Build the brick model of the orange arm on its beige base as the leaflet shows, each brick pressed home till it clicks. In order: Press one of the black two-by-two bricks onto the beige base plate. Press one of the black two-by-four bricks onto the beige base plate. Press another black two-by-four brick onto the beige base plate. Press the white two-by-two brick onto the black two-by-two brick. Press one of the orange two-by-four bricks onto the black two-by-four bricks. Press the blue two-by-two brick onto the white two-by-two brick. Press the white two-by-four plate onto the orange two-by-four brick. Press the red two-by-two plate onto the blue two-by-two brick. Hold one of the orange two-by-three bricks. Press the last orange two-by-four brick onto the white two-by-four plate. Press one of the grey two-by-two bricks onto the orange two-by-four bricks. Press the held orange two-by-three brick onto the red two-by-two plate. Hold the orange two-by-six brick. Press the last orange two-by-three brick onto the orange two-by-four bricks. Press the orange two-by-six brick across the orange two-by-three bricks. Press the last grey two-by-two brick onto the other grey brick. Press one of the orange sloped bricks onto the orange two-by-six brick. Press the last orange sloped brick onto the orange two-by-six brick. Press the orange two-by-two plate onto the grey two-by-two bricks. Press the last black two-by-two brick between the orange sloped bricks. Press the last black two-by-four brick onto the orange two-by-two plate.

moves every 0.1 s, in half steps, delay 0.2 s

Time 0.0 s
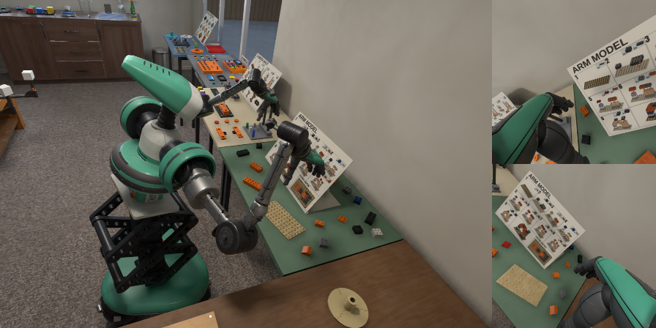C537 R560638424500600500580500560096t515488623i521606624m504606625r487607622l472604602e513662379 L545655554500600500420500440096t515512623i521394624m504394625r487393622l472396602e465659569

hold
R498496500 L498494500
R498486498e498488498 L498484498e500492492
R497472497e495476497 L498472498e499480484
R495462497502500498500e495464495 L497460497502500498500e494468481
R495456497e495458495 L495452497e492460481
R498448498e498450498 L498446498e493454479
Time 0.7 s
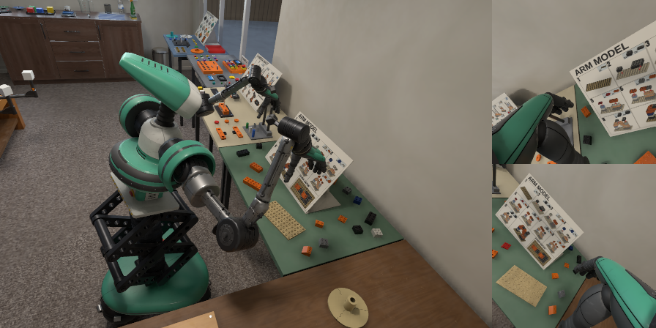C537 R559631423501600501580499560096t515488623i521606624m504606625r487607622l472604602e512657379 L544648553501600501420501440096t515512623i521394624m504394625r487393622l472396602e465655566

R500450500e498448498 L500452500e494452481
R500456502e493454495 L500460500e492456483
R500462500e492456493 L500460500e491458486
R498462500e492458493 L500462500e491460486
R498462500e493458495 L498462500e491458486
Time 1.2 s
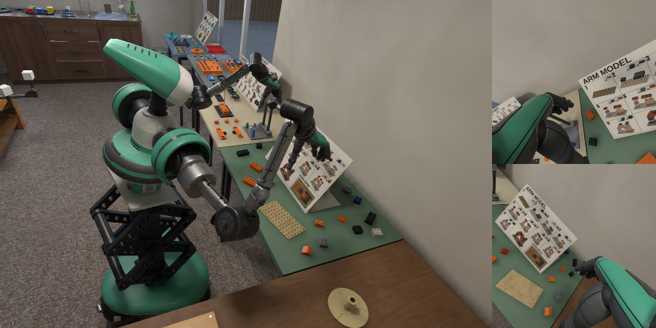C537 R559619423501600500580499560096t515488623i521606624m504606625r487607622l472604602e511644378 L544635553501600501420501440096t515512623i521394624m504394625r487393622l472396602e463642561

R500458500e492454493 L500458500e491454486
R500458500e492452493 L500458500e493454485
R500462500e493456495 L500462500e493458487
R500460502e495456495 L500462502e493458487
R502460502e495454495 L500462502e493458487
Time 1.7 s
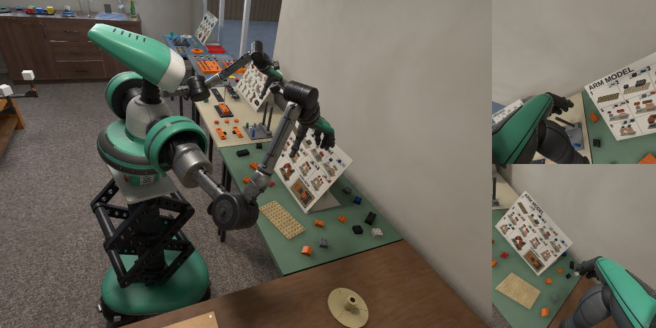C537 R559609423501600500580499560096t515488623i521606624m504606625r487607622l472604602e509631376 L544625553501600501420501440096t515512623i521394624m504394625r487393622l472396602e460630558

R500458500e493454495 L500460500e493456487
R500460500e495454495 L500460500e495456485
R500458500500500500500e495454497 L500458500500500500500e495454485
R500456502e495450497 L500458500e495454485
R502454502e495450497 L500458502e497454484
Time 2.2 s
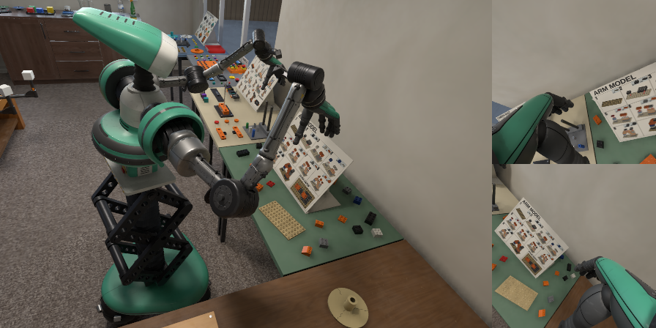C537 R559598423500600500580499560096t515488623i521606624m504606625r487607622l472604602e507619375 L544614553500600501420501440096t515512623i521394624m504394625r487393622l472396602e459618554

R502460502e495454497 L500462502e497456486
R500468502500500500500e498464498 L500470502e496462489
R500480502 L502480502500500500500
Re503492503 Le502492489
L500502502498500502500
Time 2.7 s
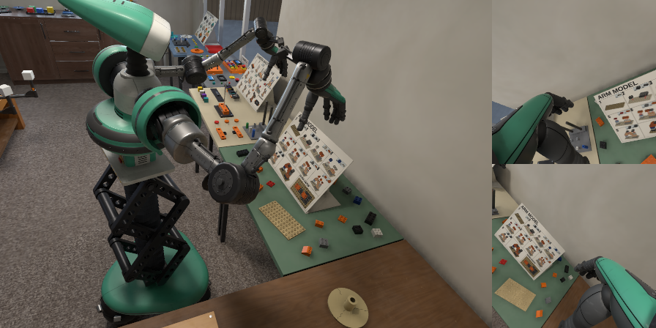C537 R559588424501600500580499560096t515488623i521606624m504606625r487607622l472604602e506608375 L545605553500600501420501440096t515512623i521394624m504394625r487393622l472396602e458607551

R502496500500500500500
hold
R498496500
hold
B502497499
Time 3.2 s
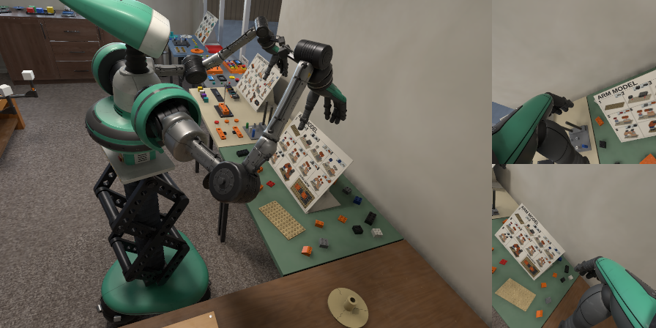C537 R560588424500600500580500560096t515488623i521606624m504606625r487607622l472604602e506608375 L545605554499600500420499440096t515512623i521394624m504394625r487393622l472396602e458608550

B508490498
B516481496
B523473495
B529467493
B534461492
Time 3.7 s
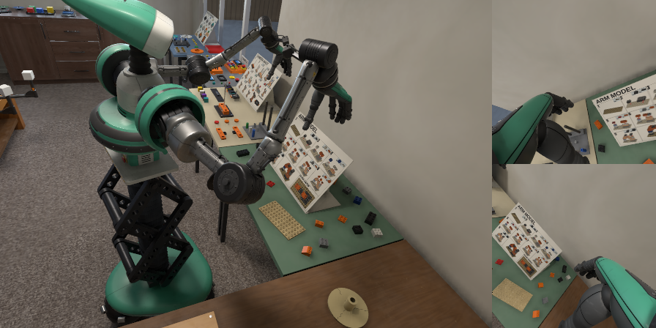C537 R567587420501600500580499560096t515488623i521606624m504606625r487607622l472604602e515608372 L554605550500600500419500441096t515512623i521394624m504394625r487393622l472396602e468608547

B536458491
B537456491
B537457491
B535459492
B530464493
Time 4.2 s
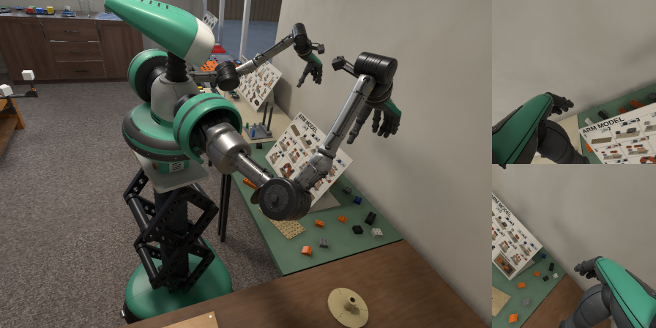C537 R599588407500600500582500557096t515488623i521606624m504606625r487607622l472604602e541608362 L590605538499600500417499444096t515512623i521394624m504394625r487393622l472396602e499608539

L496498501 B525470494
B519478495
B512487497
hold
hold
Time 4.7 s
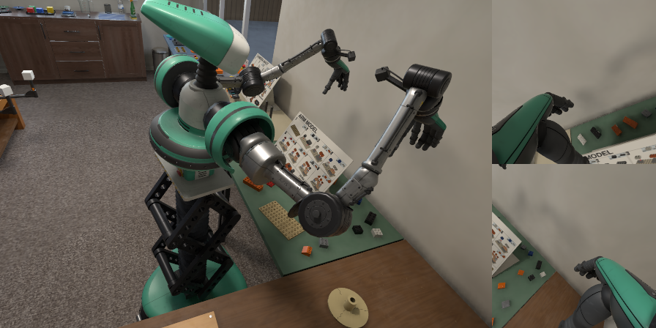C537 R614589401499600500583500555096t515488623i521606624m504606625r487607622l472604602e556608356 L607606531499600500416499445096t515512623i521394624m504394625r487393622l472396602e519607533

hold
hold
hold
hold
hold
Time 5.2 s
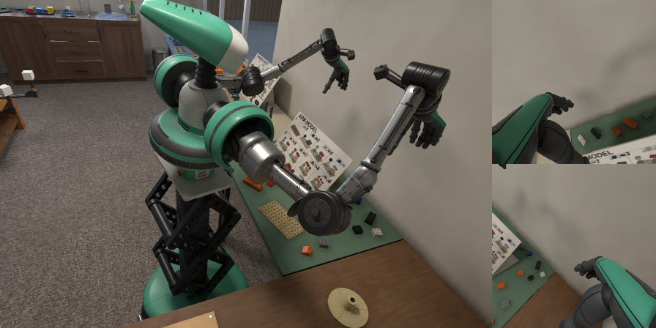C537 R613588401500600500583500555096t515488623i521606624m504606625r487607622l472604602e557608356 L606605531499600500416499445096t515512623i521394624m504394625r487393622l472396602e519608533

hold
L496498501
hold
Li501500500r500513502l500503502
Li502500500m501500500r501546492l502524507
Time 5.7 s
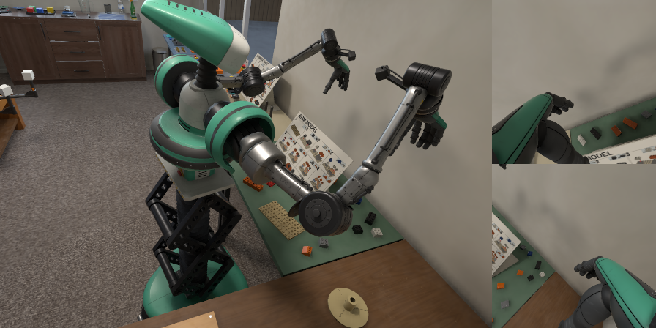C537 R612588401500600500583500555096t515488623i521606624m504606625r487607622l472604602e557608356 L606605532499600500416499445096t515512623i521394624m504394625r487393622l472396602e519608533

Li502500500m502500500r502561468l506556494
Lr502548450l507560465
Lr502520459l504536454
Ll501507468
Ll500499487
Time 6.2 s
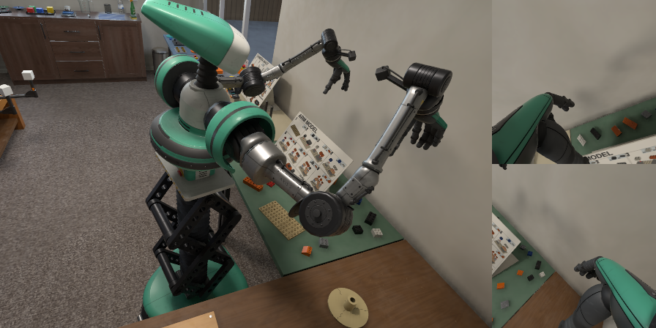C537 R613588401500600500583500555096t515488623i521606624m504606625r487607622l472604602e557608356 L606605531499600500416499445096t515512623i523394624m506394625r490461573l478463568e519608533

Lt500499500i500503501m500501500r500499495l501499495
L491502508t500494501i500510501m500507500
L481508516500502500500t500489501i500514501m500512500e486512532
L467516528500506500500t500485501i501512500m500512500e473516555
L457522536500508500500t500487500i501511500m500512500r500500499e461522568
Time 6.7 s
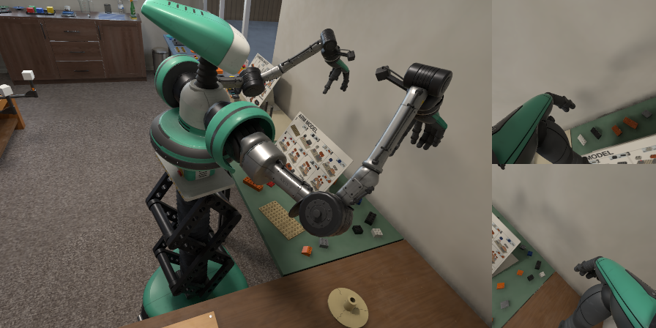C537 R613588401500600500583500555096t515488623i521606624m504606625r487607622l472604602e557608356 L604607534500600500416500446083t515503624i523407626m506403625r490460567l479461560e518609536

L443524547500508500500t500488500i500504500m500512500e447524579
L430532554498510500500t500494500i500504500m500505500e433528586
L424536557498512500500t500496500i500504500m500505500
L422540558498512502500t500495500i500503500m500502500l500500499
L422540558498512502500t500501500i500500499m500501500
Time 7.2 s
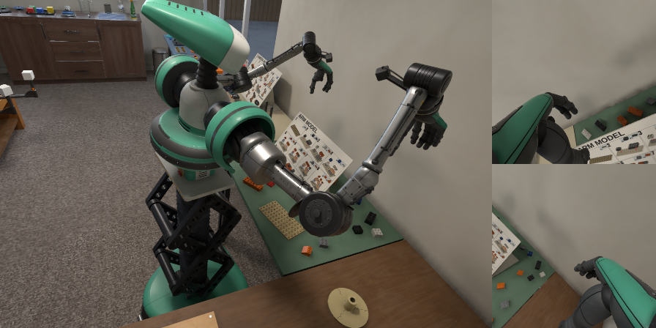C537 R613588401500600500583500555096t515488623i521606624m504606625r487607622l472604602e557608356 L587615547500600501411501454059t515490624i524416626m506416625r490460566l479461560e503617556

L424538557500512502500t500497500i500502500m500502500
L425540559500512502500t500501500i500501500m500501500
L426542563498512500500e408534538
L429548562498514500500t500501500l500500501
L433556557500516502500
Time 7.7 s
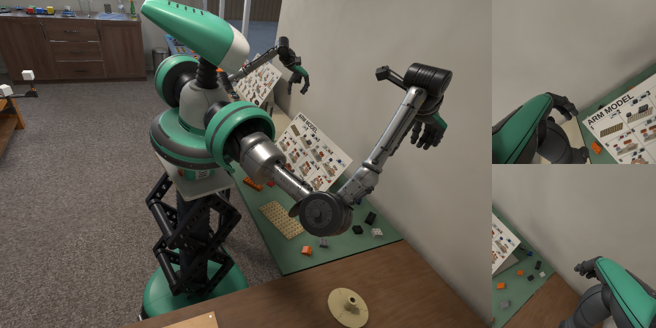C537 R613588401500600500583500555096t515488623i521606624m504606625r487607622l472604602e557608356 L567626563500600500407500465056t515489624i524418625m506417625r490460566l479461559e481629568

L439562550500516502500
L445568547500518500500
L450574541498520500500e419532495
L455580536498522500500
L462584533500520500500
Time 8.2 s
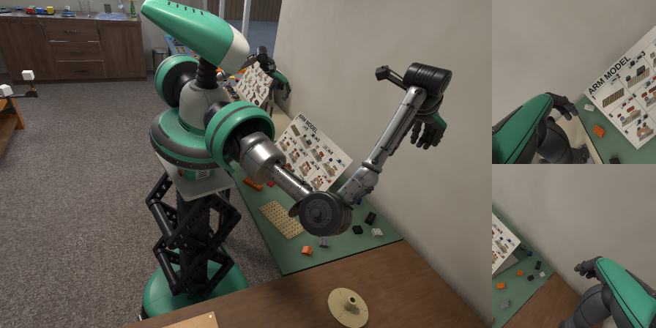C537 R613588401500600500583500555096t515488623i521606624m504606625r487607622l472604602e557608356 L551645576500600500402500481056t515489624i524418625m506417625r490460566l479461560e456637571

L467586529500516500500
L472592522500512500500
L477596515500510502500
L487600507
L498604500
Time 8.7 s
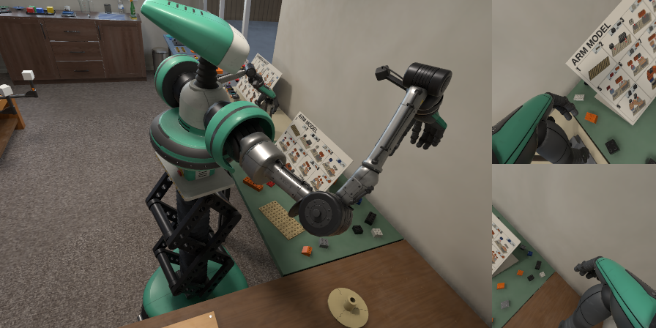C537 R613588401500600500583500555096t515488623i521606624m504606625r487607622l472604602e557608356 L544670582499600500400499494056t515489624i524418625m506417625r490460566l479461560e441642567

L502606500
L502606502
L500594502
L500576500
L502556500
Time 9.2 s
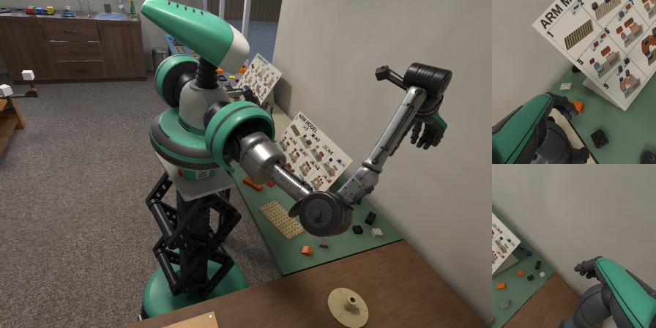C537 R613588401500600500583500555096t515488623i521606624m504606625r487607622l472604602e557608356 L544697582499600500400499494056t515489624i524418625m506417625r490460566l479461560e439650562

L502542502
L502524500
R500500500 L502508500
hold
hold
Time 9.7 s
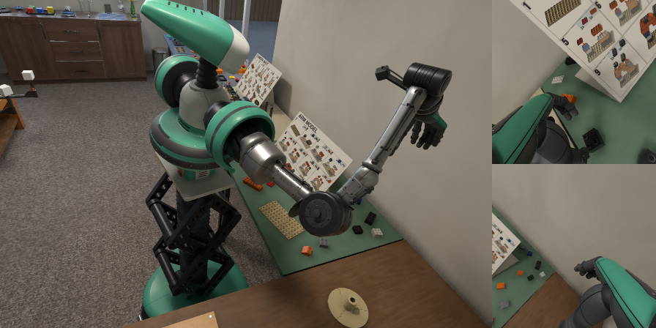C537 R613588401500600500583500555096t515488623i521606624m504606625r487607622l472604602e557608356 L544705582499600500400499494056t515489624i524418625m506417625r490460566l479461560e440653559

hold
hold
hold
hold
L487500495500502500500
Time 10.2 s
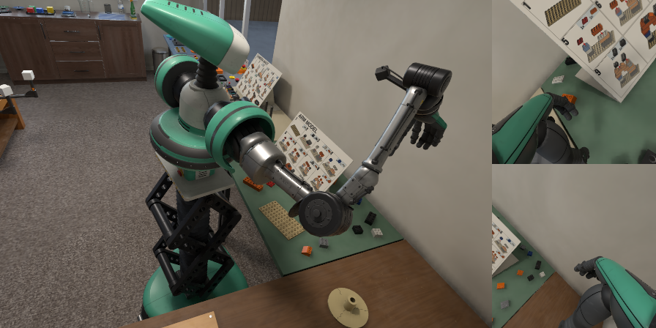C537 R613588401500600500583500555096t515488623i521606624m504606625r487607622l472604602e557608356 L544705582499600500400499494056t515489624i524418625m506417625r490460566l479461560e440653559

L471502490500504498500
L456502485500504498500
L443500484500506500500
L439500480500506500500
L441502482500506500500
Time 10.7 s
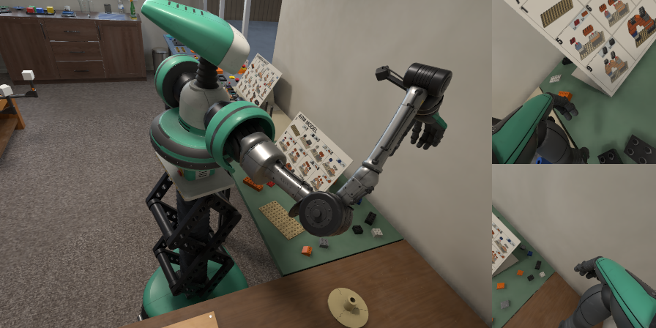C537 R613588401500600500583500555096t515488623i521606624m504606625r487607622l472604602e557608356 L534705579500600501400500498056t515489624i524418625m506417625r490460566l479461560e430649559

L452502484500506500500
L466502487
L484500493
L496500499
hold
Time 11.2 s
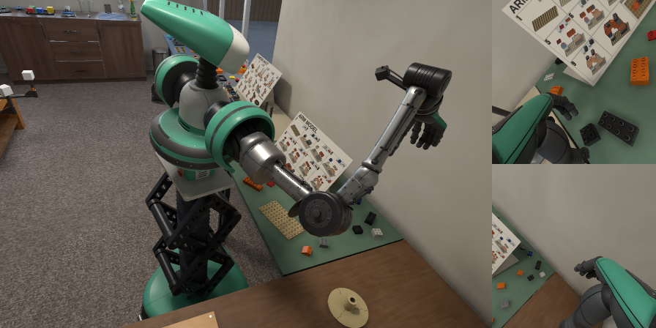C537 R613588401500600500583500555096t515488623i521606624m504606625r487607622l472604602e557608356 L525705576501600501400501501056t515489624i524418625m506417625r490460566l479461560e419643559

L500500500
L500500500
L500508500500502500500
L502518498
L503530497
L504540499498500502500
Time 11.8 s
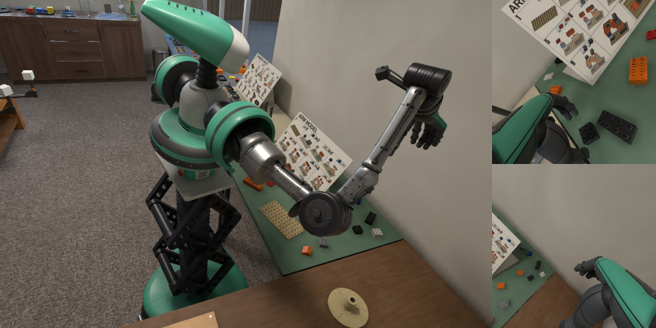C537 R613588401500600500583500555096t515488623i521606624m504606625r487607622l472604602e557608356 L525707576500600501400500502056t515489624i524418625m506417625r490460566l479461560e420644559

L502536498
L502524498
L502512498
hold
hold
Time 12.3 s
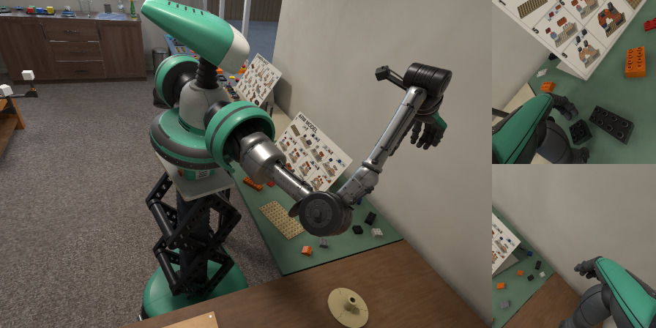C537 R613588401500600500583500555096t515488623i521606624m504606625r487607622l472604602e557608356 L525715575499600500400499502056t515489624i524418625m506417625r490460566l479461560e422648557

Lt500497500i500503500m500503500
Lt500495500i500505500m500505500
Lt500495500i500505500m501505500
Lt500496500i500505500m501505500
Lt500496500i500505500m500505500
Lt500496500i500505500m500505500
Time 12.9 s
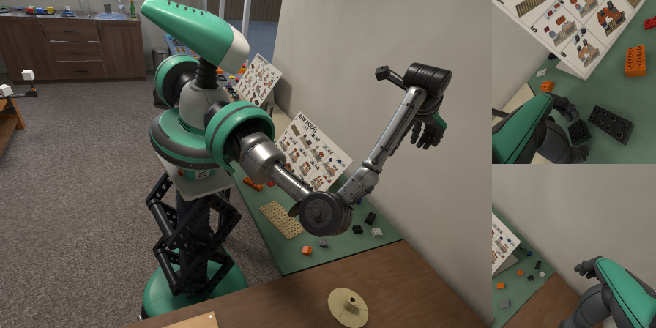C537 R613588401500600500583500555096t515488623i521606624m504606625r487607622l472604602e557608356 L525715575499600500400499502046t515484624i524423625m507423625r490460566l479461560e422648557

Lt500496500i500505500m500505500
Lt500496500i500505500m500505500
Lt500496500i500505500m500505500
Lt500496500i500505500m500505500
Lt500495500i500505500m500505500
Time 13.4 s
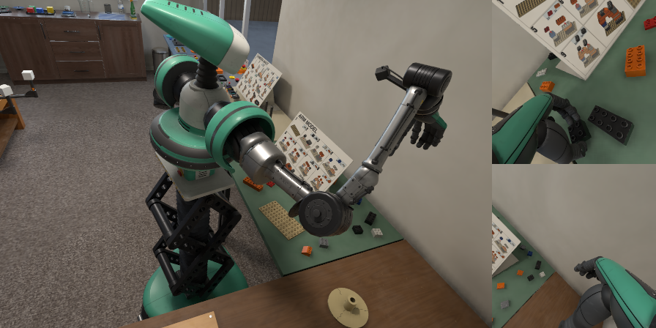C537 R613588401500600500583500555096t515488623i521606624m504606625r487607622l472604602e557608356 L525715575499600500400499502033t515478624i524431625m506431625r490460566l479461560e422648557

Lt500499500i500501500m500501500
Lt501488497i499505498m500505497r500500499l500500499
Lt502476493i498511497m499510496r500500497l501500497
Lt503468489i498515495m499514494
Lt502470489m499514494r500500497l501500497
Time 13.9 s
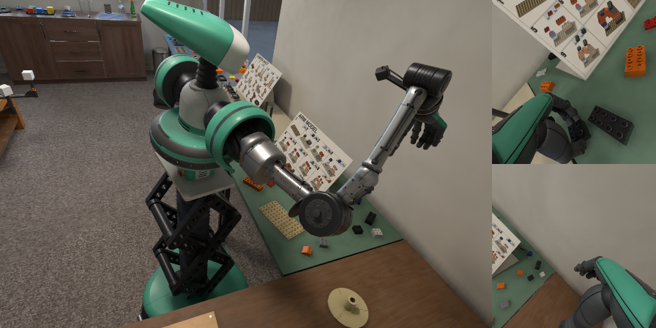C537 R613588401500600500583500555096t515488623i521606624m504606625r487607622l472604602e557608356 L525715575499600500400499502027t516475624i524434625m506434625r490460564l479461558e422648557

Lt502470489i498517495m499516494r500500497l501500497
Lr500500497
Lr500500497l500500498
hold
Lr500499497l500500498e501484514
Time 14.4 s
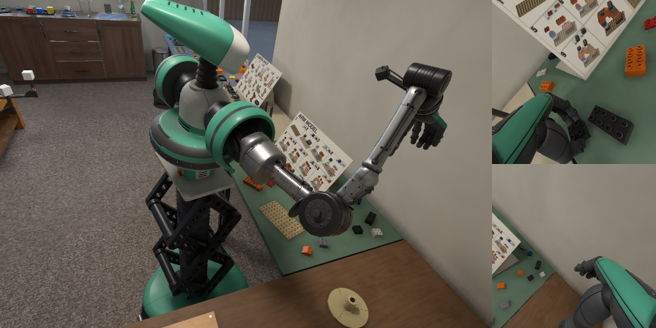C537 R613588401500600500583500555096t515488623i521606624m504606625r487607622l472604602e557608356 L525715575499600500400499502026t515475624i524434626m505434625r490460560l479461554e422648557

Le502464530
Le504454536
Lt503469489r499499499l500499499e507454533
Le508458529
Le509462525
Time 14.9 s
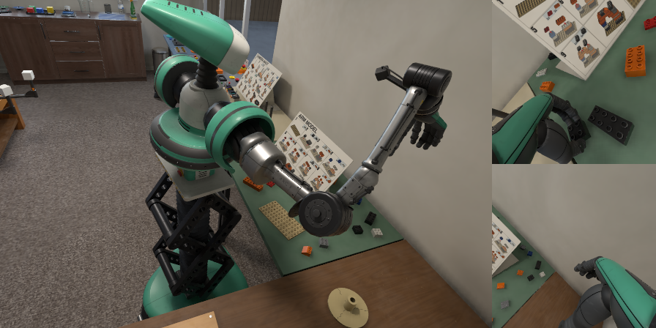C537 R613588401500600500583500555096t515488623i521606624m504606625r487607622l472604602e557608356 L525715575499600500400499502026t515475624i524434626m505434625r490459557l479460552e423639564

Lr500499499l500499499e509466523
Le510468520
L500496500e508474517
L500488500
L499478496
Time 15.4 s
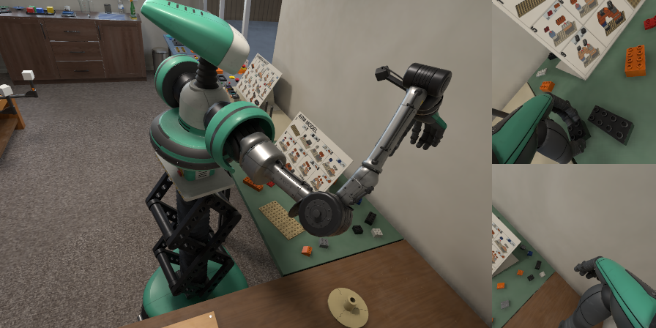C537 R613588401500600500583500555096t515488623i521606624m504606625r487607622l472604602e557608356 L525715575499600500400499502026t515475624i524434626m505435625r490458556l478459551e426630570

L502468491
L504466481500498500500
L509466465500494500500
L513468448500492500500
L517474429500490500500
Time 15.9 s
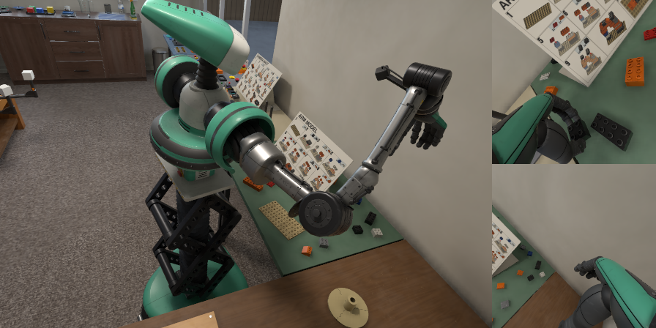C537 R613588401500600500583500555096t515488623i521606624m504606625r487607622l472604602e557608356 L526707571499600500400499500026t515475624i524434626m505435625r490458556l478459551e424626571

L516484415500486500500
L515492407500484500500
L516496402500484500500
L517500400500484500500
L519500398500482500500
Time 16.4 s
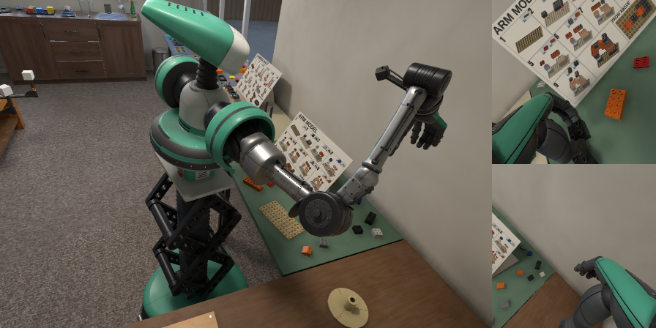C537 R613588401500600500583500555096t515488623i521606624m504606625r487607622l472604602e557608356 L530703548499600500401499487026t515475624i524434626m505435625r490458556l478459551e426635568

L517498398500482500500
L515496397500484500500e541572452
L517496396500484500500
L517496398500482500500
L515498397500482500500
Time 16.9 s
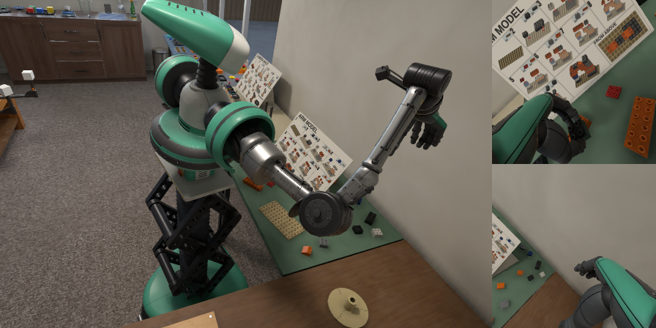C537 R613588401500600500583500555096t515488623i521606624m504606625r487607622l472604602e557608356 L535703520500600500404500471026t515475624i524434626m505435625r490458556l478459551e436656556

L515496399500484500500
L518496404500484500500e558548426
L521498409500486500500
L526500413500486500500t502470489i498517494m500515494r500499499l500499500
L529504416500486502500
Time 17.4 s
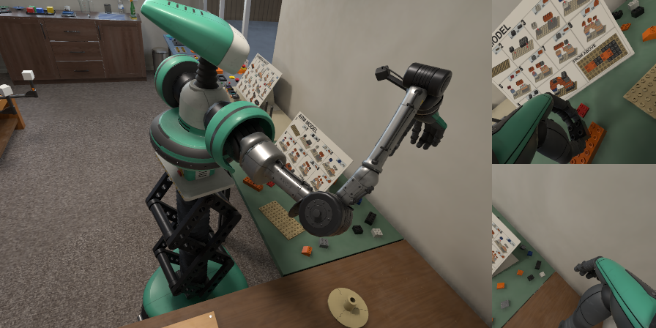C537 R613588401500600500583500555096t515488623i521606624m504606625r487607622l472604602e557608356 L540702494500600500410500456026t515475624i524434626m505435625r490458556l478459551e451671535

L531504424500488500500
L532506432500490500500e551508440
L531514436500490500500
L531518442500492500500
L526520449500494500500
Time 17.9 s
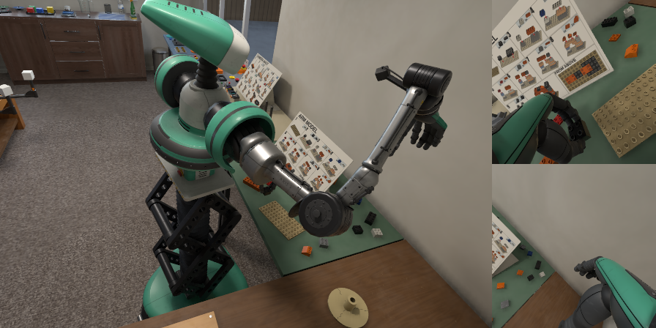C537 R613588401500600500583500555096t515488623i521606624m504606625r487607622l472604602e557608356 L549705472499600500416499446026t515475624i524435625m506434625r490457556l478458551e465675516

L522518460500494498500
L516516472e521496483
L508514482e520494500
L504512491e516496507
L502508498
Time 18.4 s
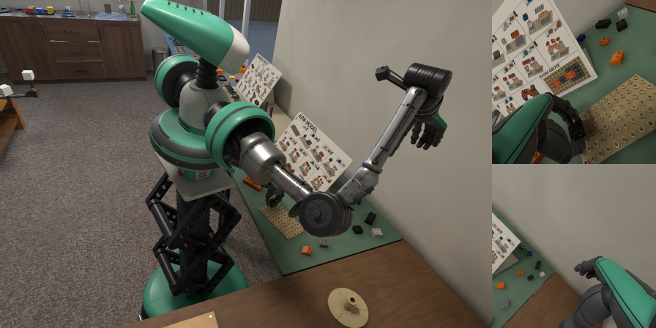C537 R613588401500600500583500555096t515488623i521606624m504606625r487607622l472604602e557608356 L553709464500600500418500443026t515475624i524435625m506434625r490457556l478458551e471674508

hold
L500500500
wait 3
L500500500500498500500
L498504500500496500500e502498502
L498508500500494498500
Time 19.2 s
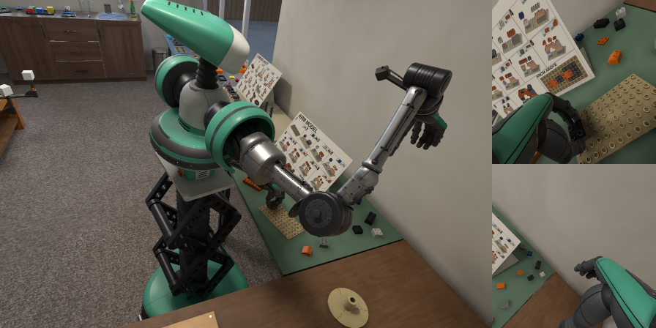C537 R613588401500600500583500555096t515488623i521606624m504606625r487607622l472604602e557608356 L553710463500600500418500443026t515475624i524435625m506434625r490457556l478458551e472674509

L498508502
L498508500500496500500
L498506500500498500500
L500504500
L500504502t504469489
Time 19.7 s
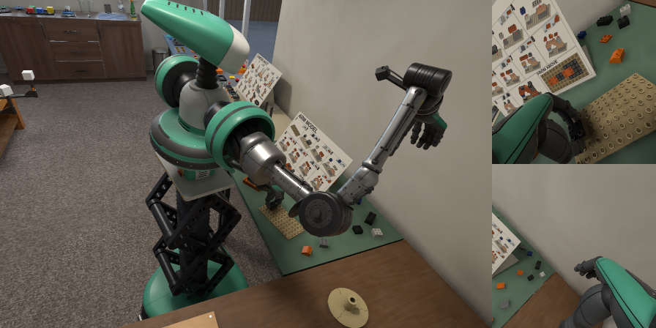C537 R613588401500600500583500555096t515488623i521606624m504606625r487607622l472604602e557608356 L553712463501600500420500439026t514475624i524435625m506434625r490457556l478458551e472674509

L502506502
L502508502
L500500500
hold
hold
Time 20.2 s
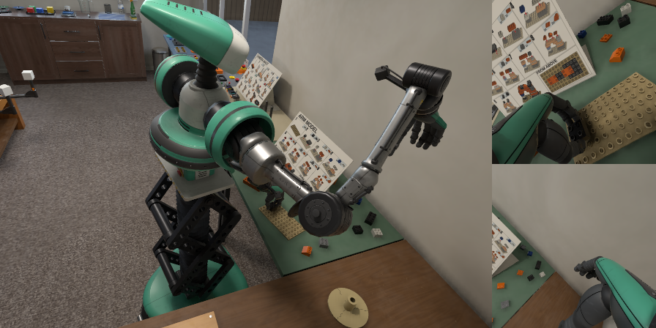C537 R612588401500600500583500555096t515488623i521606624m504606625r487607622l472604602e557608356 L553713464501600500420501440026t515475624i524435625m506435625r490457556l478458551e472674509

hold
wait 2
L502500502
L502504502
hold
L500504500
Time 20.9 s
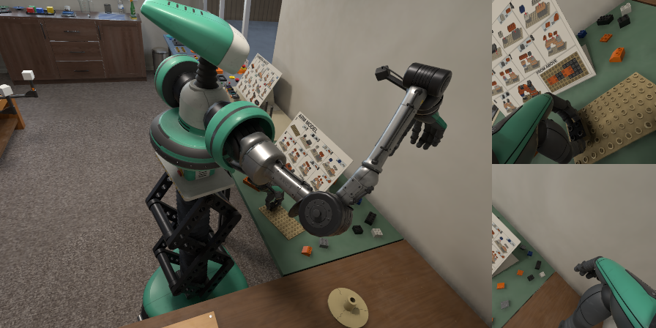C537 R613588401500600500583500555096t515488623i521606624m504606625r487607622l472604602e557608356 L553713464501600500420500440026t515475624i524435625m506435625r490457556l478458551e472674509

hold
L500506500
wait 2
L500502500
hold
L498502500
L498500500
L498502502
L498504502
hold
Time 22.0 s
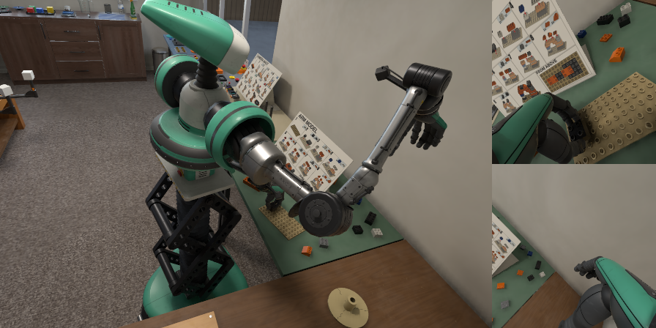C537 R613588401500600500583500555096t515488623i521606624m504606625r487607622l472604602e557608356 L553713464501600500420501440026t515475624i524435625m506435625r490457556l478458551e472674509

L498506502
hold
L500504502
L501502504
L501504504t505469489m500514494
L500506502
hold
L500508502
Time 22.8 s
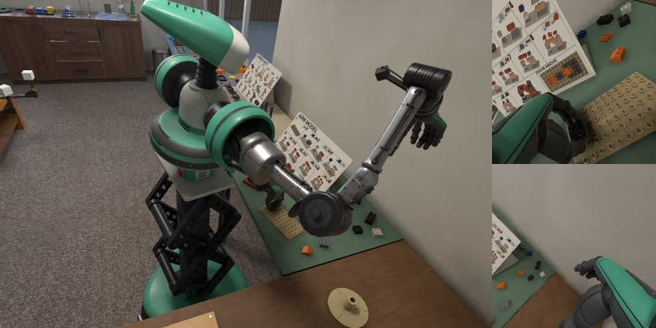C537 R612588401500600500583500555096t515488623i521606624m504606625r487607622l472604602e557608356 L553713464501600500420501440026t515475624i524435625m507435625r490457556l478458551e472674509

L500506500
L502504500
hold
hold
L500504500
L498506500
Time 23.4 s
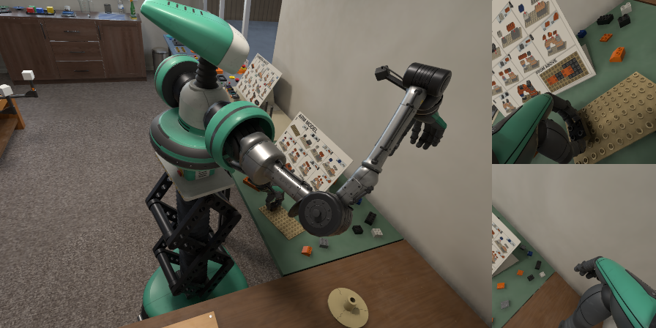C537 R613588401500600500583500555096t515488623i521606624m504606625r487607622l472604602e557608356 L553713464501600500420501440026t515475624i524435625m507435625r490457556l478458551e472674508

hold
L500506500
L500504498
L498504498
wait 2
L498506500
L498508500
L497506497
L496504499
L496504501
L498506502
hold
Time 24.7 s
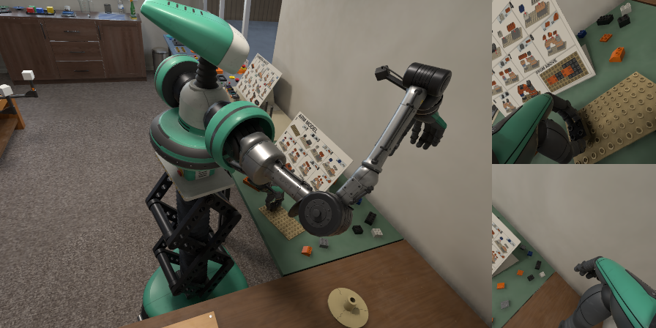C537 R613588401500600500583500555096t515488623i521606624m504606625r487607622l472604602e557608356 L553713464501600500420501440026t516475624i524435625m507435625r490457556l478458551e471674508

L498508502
L498508500
L496504501
L498504502
hold
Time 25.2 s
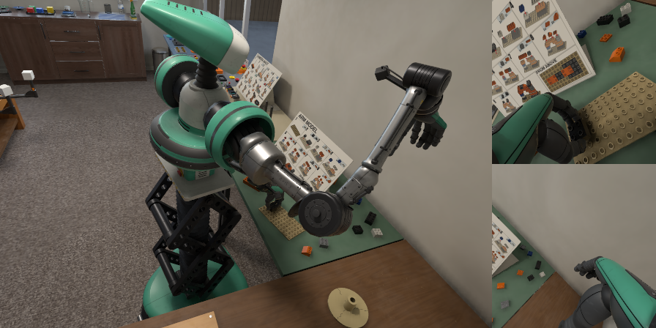C537 R613588401500600500583500555096t515488623i521606624m504606625r487607622l472604602e557608356 L553713464501600499420501440026t516475624i524435625m507435625r490457556l478458551e471674508

L498506502
L498508502
hold
hold
L499506504
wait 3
L498506502
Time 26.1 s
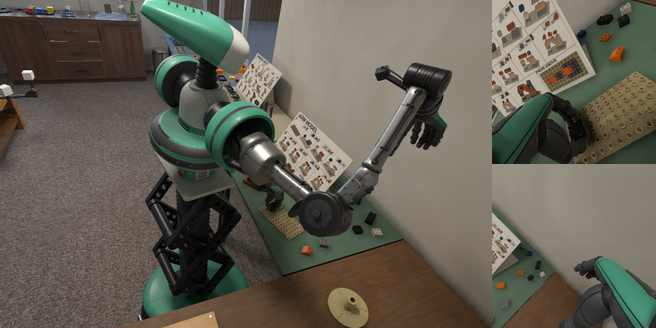C537 R613588401500600500583500555096t515488623i521606624m504606625r487607622l472604602e557608356 L553713464501600499420501440026t516476624i524435625m507435625r490457556l478458551e471674509

hold
L499504504
L500502508
L501504506
L501502504
L503500503
L504502501
L506500499
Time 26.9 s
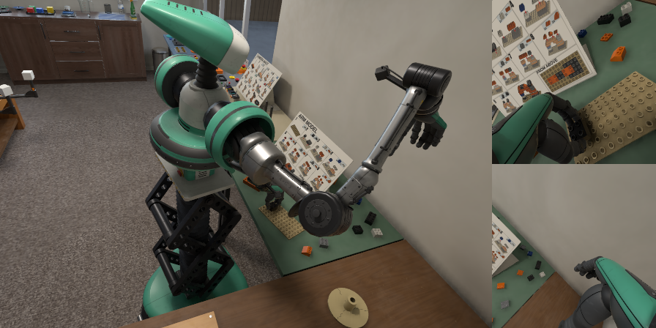C537 R613588401500600500583500555096t515488623i521606624m504606625r487607622l472604602e557608356 L553713465501600500420500440026t516476624i524435625m507435625r490457556l478458551e471674509

L505498497
L501502496
L499504496
L498506498
L498508498
